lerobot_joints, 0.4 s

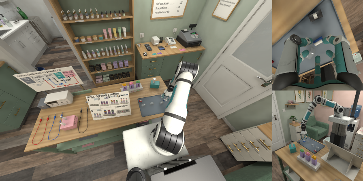R joints 37 62 90 0 28 144, 502 -334 74, 0 0 -100, -100 2 0, 56, tips 0 -36 146, 35 -11 147, 21 29 147, -21 29 147, -35 -12 147. Torso joints 925. Base. Head -14 53. Camera 15 166 1003, 59 -15 -80, -25 -97 0
{"j1.pos": 37.2, "j2.pos": 61.6, "j3.pos": 90.5, "j4.pos": 0.3, "j5.pos": 27.8, "j6.pos": 143.9, "grip.pos": 35, "thumb_x.pos": 0.0, "thumb_y.pos": -35.9, "thumb_z.pos": 146.3, "index_x.pos": 34.8, "index_y.pos": -11.2, "index_z.pos": 146.6, "middle_x.pos": 21.2, "middle_y.pos": 29.3, "middle_z.pos": 146.6, "ring_x.pos": -20.9, "ring_y.pos": 29.2, "ring_z.pos": 146.6, "little_x.pos": -34.8, "little_y.pos": -11.6, "little_z.pos": 146.6, "t1.pos": 924.9, "forward.pos": 0.0, "left.pos": 0.0, "turn_left.pos": 0.0, "pan.pos": -14.3, "tilt.pos": 52.7}

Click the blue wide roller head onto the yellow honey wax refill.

{"j1.pos": 37.5, "j2.pos": 62.2, "j3.pos": 90.2, "j4.pos": 0.3, "j5.pos": 27.6, "j6.pos": 145.5, "grip.pos": 36, "thumb_x.pos": 0.0, "thumb_y.pos": -36.2, "thumb_z.pos": 146.7, "index_x.pos": 35.5, "index_y.pos": -11.1, "index_z.pos": 146.7, "middle_x.pos": 21.2, "middle_y.pos": 29.1, "middle_z.pos": 146.6, "ring_x.pos": -20.7, "ring_y.pos": 29.2, "ring_z.pos": 146.6, "little_x.pos": -34.6, "little_y.pos": -11.6, "little_z.pos": 146.7, "t1.pos": 924.9, "forward.pos": -0.2, "left.pos": 0.2, "turn_left.pos": 0.0, "pan.pos": -14.3, "tilt.pos": 52.7}
